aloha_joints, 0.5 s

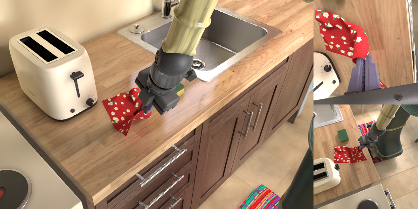R joints 66 45 -2 118 60 -11 55, 222 -488 1013, -2 -42 -91, 4 91 -42, 2. Torso joints 845. Camera 650 -20 1585, -53 -53 -66, -71 70 1
[1.146, 0.789, -0.033, 2.060, 1.038, -0.192, 0.957, 0.02, 0.845]

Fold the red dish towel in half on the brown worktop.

[1.228, 0.993, 0.250, 2.319, 0.605, -0.970, 1.437, 0.00, 0.846]
